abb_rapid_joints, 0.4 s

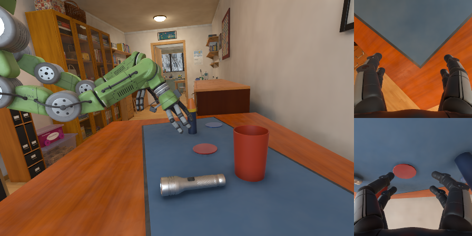R joints 15 -14 70 59 130 106 86, 564 -405 95, 34 -39 -85, 75 66 0, 78, tips 18 -47 147, 18 48 146, -18 47 147, -18 -47 147. L joints -22 49 -2 76 121 152 151, 621 -38 131, 10 -12 -99, -98 -18 -8, 126, tips 18 74 147, 18 -74 147, -18 -74 147, -18 74 147. Torso joints 639. Camera 128 -907 293, 60 76 -25, 77 -63 -7
T_ROB_R: MoveAbsJ [15.3,-14.4,70.1,58.9,129.6,106.3,86.3], vmax, fine, tool0;
T_ROB_R: g_MoveTo 78.4;
T_ROB_R: Set_thumb [18.4,-46.9,146.5];
T_ROB_R: Set_index [18.4,47.6,146.4];
T_ROB_R: Set_middle [-18.4,46.8,146.7];
T_ROB_R: Set_ring [-18.4,-46.8,146.7];
T_ROB_L: MoveAbsJ [-21.8,49.4,-2.5,75.5,121.1,151.7,150.9], vmax, fine, tool0;
T_ROB_L: g_MoveTo 126.1;
T_ROB_L: Set_thumb [18.4,74.0,146.6];
T_ROB_L: Set_index [18.4,-74.1,146.5];
T_ROB_L: Set_middle [-18.4,-74.1,146.5];
T_ROB_L: Set_ring [-18.4,74.1,146.5];
Set_torso [639.1];

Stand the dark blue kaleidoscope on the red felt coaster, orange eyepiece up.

T_ROB_R: MoveAbsJ [7.4,-17.2,77.0,59.7,132.1,109.9,75.1], vmax, fine, tool0;
T_ROB_R: g_MoveTo 78.1;
T_ROB_R: Set_thumb [18.4,-47.1,146.5];
T_ROB_R: Set_index [18.4,46.5,146.6];
T_ROB_R: Set_middle [-18.4,47.2,146.1];
T_ROB_R: Set_ring [-18.4,-47.2,146.1];
T_ROB_L: MoveAbsJ [-21.8,49.8,-3.2,75.8,121.4,151.3,151.2], vmax, fine, tool0;
